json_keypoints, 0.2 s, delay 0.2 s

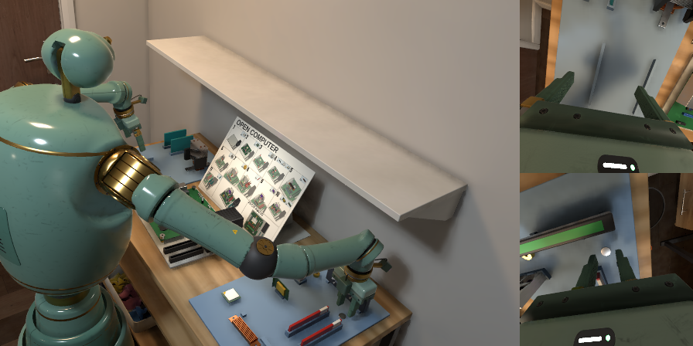R 445 -642 49, 0 0 -100, -27 -96 0, 33. L 468 319 123, 25 -4 -97, -17 -98 0, 110. Base. Camera -404 -942 964, 68 51 -53, 66 -75 11
{"right": {"points": [444.6, -642.0, 168.5, 452.0, -616.6, 48.5, 437.4, -667.7, 48.5]}, "left": {"points": [437.7, 324.7, 239.4, 456.4, 255.5, 123.4, 479.0, 383.2, 123.3]}, "base": [0.0, 0.0, 0.000]}

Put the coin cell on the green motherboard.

{"right": {"points": [443.5, -638.9, 154.7, 450.5, -615.0, 34.7, 436.8, -663.2, 34.7]}, "left": {"points": [437.6, 324.9, 239.4, 456.4, 255.6, 123.4, 478.9, 383.3, 123.3]}}
